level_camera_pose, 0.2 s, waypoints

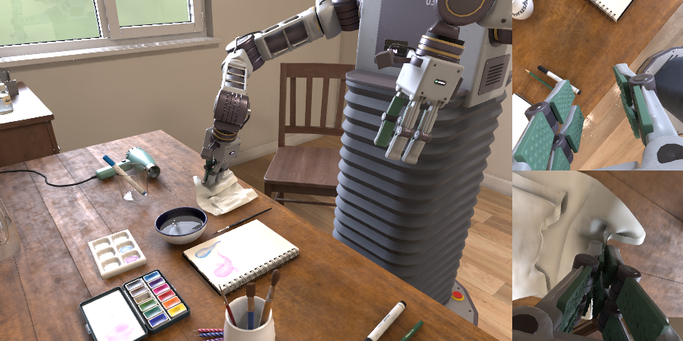R -126 477 940, -27 93 26, -66 -37 65, 2. L 236 246 594, -26 97 -1, -4 0 100, 45. Camera 535, -1 44 90, 100 2 0
R468619485473593526434463565002 L559562399474597499496500600045

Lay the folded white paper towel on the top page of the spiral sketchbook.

R472617482461585536439447559001 L559562399474597499496499600045
